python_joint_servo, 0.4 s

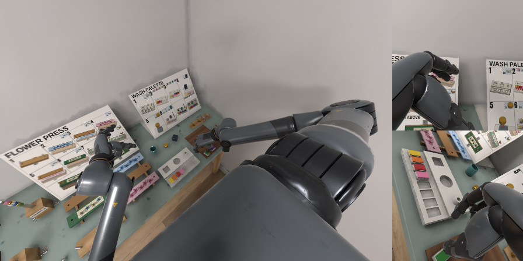R joints -17 81 -31 124 61 -22 -11, 374 -303 874, 0 0 -100, 70 71 0, 22, tips 17 20 124, 26 73 125, 6 44 75, -13 40 67. L joints 2 16 -39 117 -20 -44 82, 548 -8 1073, 42 -64 -65, -91 -29 -30, 96, tips 17 13 122, 29 -106 123, 6 -107 125, -18 -107 121. Torso joints 788. Base. Camera 108 -47 1535, 48 -38 -79, -62 -78 0
right.servo_j([-0.293, 1.412, -0.537, 2.159, 1.059, -0.375, -0.196])
right.gripper.move(0.022)
right.move_thumb(0.017, 0.020, 0.124)
right.move_index(0.026, 0.073, 0.125)
right.move_middle(0.006, 0.044, 0.075)
right.move_ring(-0.013, 0.040, 0.067)
left.servo_j([0.031, 0.283, -0.687, 2.041, -0.343, -0.764, 1.439])
left.gripper.move(0.096)
left.move_thumb(0.017, 0.013, 0.122)
left.move_index(0.029, -0.106, 0.123)
left.move_middle(0.006, -0.107, 0.125)
left.move_ring(-0.018, -0.107, 0.121)
torso.move(0.788)
base.move(0.000, 0.000, 0.000)

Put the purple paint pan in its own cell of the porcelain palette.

right.servo_j([-0.138, 1.478, -0.530, 1.975, 1.864, -0.560, -1.091])
right.move_index(0.025, 0.073, 0.125)
right.move_middle(0.006, 0.043, 0.075)
left.servo_j([0.032, 0.284, -0.687, 2.042, -0.341, -0.765, 1.438])
